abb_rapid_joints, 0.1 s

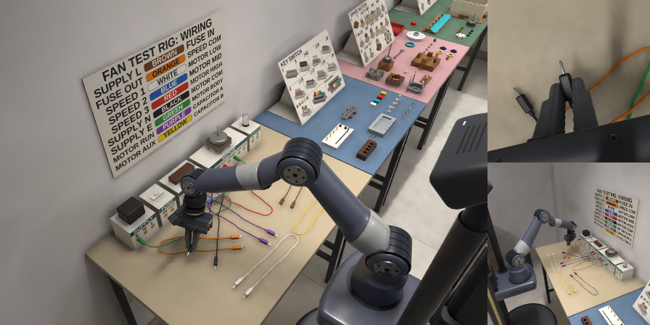R joints -19 52 63 20 66 -97, 571 246 870, -9 30 -95, 96 29 0, 11. Torso joints 448. Base. Camera -7 726 1906, 45 -58 -68, -79 -61 0
MoveAbsJ [-18.5,51.7,63.3,20.3,65.8,-96.6], vmax, fine, tool0;
g_MoveTo 10.8;
Set_torso [448.1];
Set_base [0.0,0.0,0.0];

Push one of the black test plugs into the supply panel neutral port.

MoveAbsJ [-19.5,50.5,63.8,20.2,59.0,-74.6], vmax, fine, tool0;
g_MoveTo 0.0;
Set_base [0.0,-0.2,0.0];
